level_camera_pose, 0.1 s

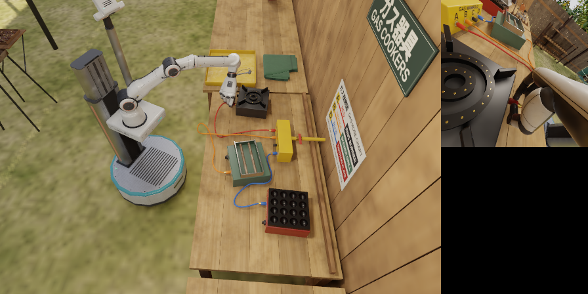R 53 1353 1399, 2 100 0, -28 0 -96, 1, tips 24 51 154, 26 82 156, 9 64 88, -15 62 79, -31 60 72. Base. Camera 2212, -2 80 60, 100 2 0
R513838600502600500472500404001t500500500i500500500m500500500r500500500l500500500 B500500500

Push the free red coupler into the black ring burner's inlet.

R514838600504600499470500404000t504515493i503483489m500500501l501500500
